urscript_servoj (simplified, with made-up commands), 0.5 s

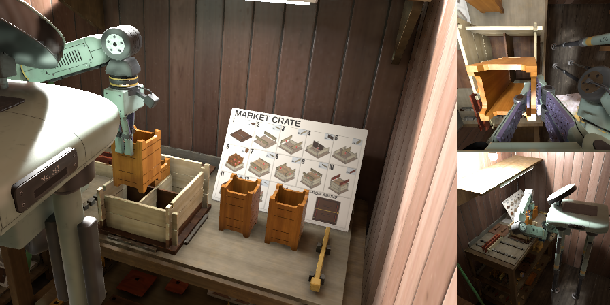R joints -57 117 38 123 35 110 10, 434 -80 273, 0 1 -100, -99 17 0, 7. Torso joints 601. Base. Camera -379 -470 663, 90 15 -41, 19 -98 6
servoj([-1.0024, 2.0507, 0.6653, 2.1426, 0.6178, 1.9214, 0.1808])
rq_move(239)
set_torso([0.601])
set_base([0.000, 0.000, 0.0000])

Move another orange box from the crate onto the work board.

servoj([-0.6142, 2.1395, 0.7702, 2.0494, 0.6601, 1.8618, -0.0973])
rq_move(255)
set_base([0.000, 0.000, 0.0001])
